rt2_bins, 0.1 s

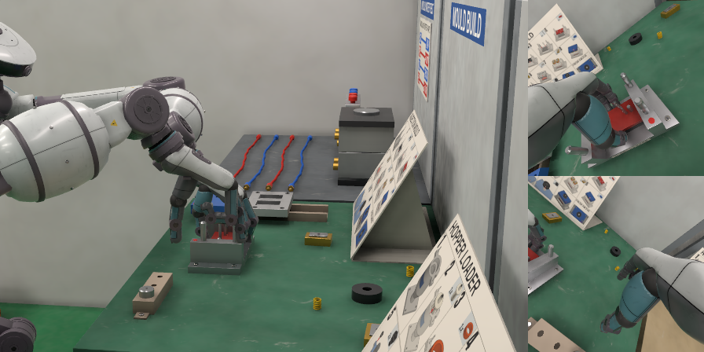R 661 -517 944, -2 -1 -100, 100 -8 -2, 66, tips 22 -2 153, 22 115 156, 9 54 93. L 703 -257 843, 0 1 -100, -97 26 0, 53, tips 21 -20 153, 33 -94 154, 9 -94 154. Camera 598 -1798 1381, 12 96 -25, 99 -13 -1

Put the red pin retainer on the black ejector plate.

0 142 125 121 123 128 130 137 128 131 128 128 126 128 128 128 128 128 128 128 128 128 128 139 128 129 128 128 127 128 128 127 128
